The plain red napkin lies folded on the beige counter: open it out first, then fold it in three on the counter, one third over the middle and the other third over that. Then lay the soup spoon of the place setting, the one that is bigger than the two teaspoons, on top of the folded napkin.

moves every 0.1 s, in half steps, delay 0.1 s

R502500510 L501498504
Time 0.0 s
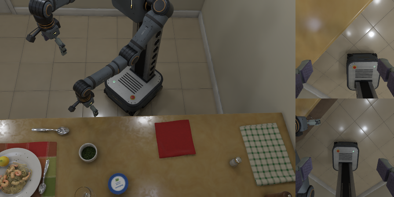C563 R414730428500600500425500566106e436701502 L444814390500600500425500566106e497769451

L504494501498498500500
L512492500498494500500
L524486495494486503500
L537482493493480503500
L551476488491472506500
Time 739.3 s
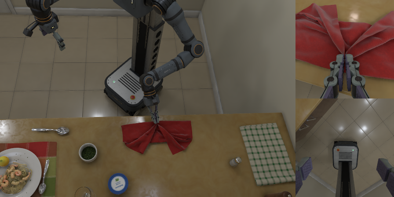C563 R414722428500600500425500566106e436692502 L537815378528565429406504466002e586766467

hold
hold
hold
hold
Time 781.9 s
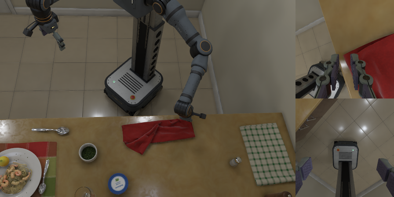C563 R414722428500600500425500566106e436692502 L584807381540590519476530408021e587741447

L475470495492502502500
L468474492492502502500
L464476491490500502500
L461482489490502502500
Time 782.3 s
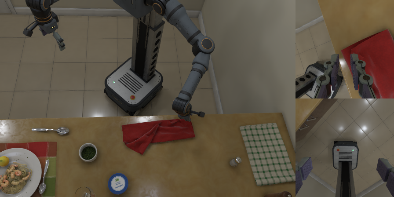C563 R414722428500600500425500566106e436692502 L581803380540590515475526407021e588737446

L463484489
L470488492494502501500
L475492495496500501500
hold
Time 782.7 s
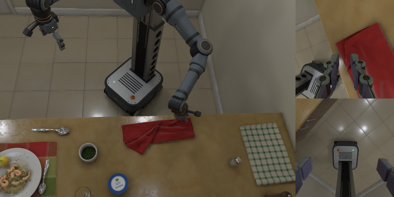C563 R414722428500600500425500566106e436692502 L575800377539591511474522406021e586741445

L492496502
hold
hold
hold
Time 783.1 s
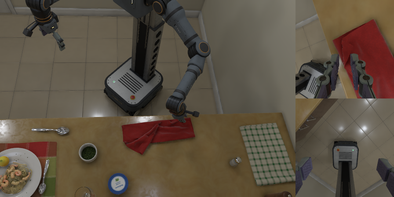C563 R414722428500600500425500566106e436692502 L573800376539591510475521406021e584743445

L505502495496498501480
L510510486492496502500
L517524472488492500500
L523536463484488501500
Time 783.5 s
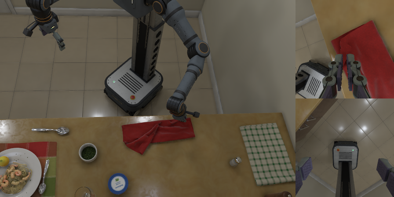C563 R414722428500600500425500566106e436692502 L574801375539592509476520405000e584744445

L523550459480486502500
L521560461476484501500
L515564473478486500500
L510562486482488499500
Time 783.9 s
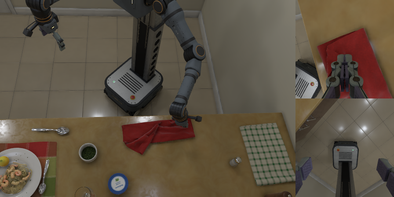C563 R414722428500600500425500566106e436692502 L577809368537593503483510402000e580749445

L503552495
L500540500
L499526504
hold
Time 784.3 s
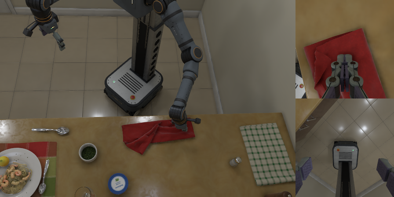C563 R414722428500600500425500566106e436692502 L578817367537593499487505401000e578754446

hold
hold
L501498504
hold
hold
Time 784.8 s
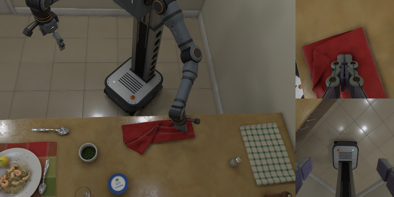C563 R414722428500600500425500566106e436692502 L578818367537593499487504401000e578754446

L501500504
L501502504
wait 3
L503500518498500500528
L505500527
